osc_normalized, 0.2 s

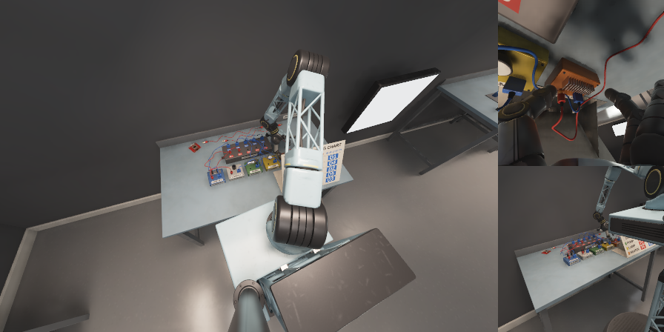R 584 -355 931, -35 -39 -85, 49 -85 19, 89, tips 0 -57 176, 30 125 157, 0 55 178, -30 122 159. Camera 4 176 1890, 49 -21 -85, -40 -92 0

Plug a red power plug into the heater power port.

[-0.005, -0.003, -0.030, 0.000, 0.000, 0.000, -0.18, 0.000, 0.000, 0.000, 0.000, 0.000, 0.000, 0.000, 0.000, 0.000, 0.000, 0.000, 0.000]
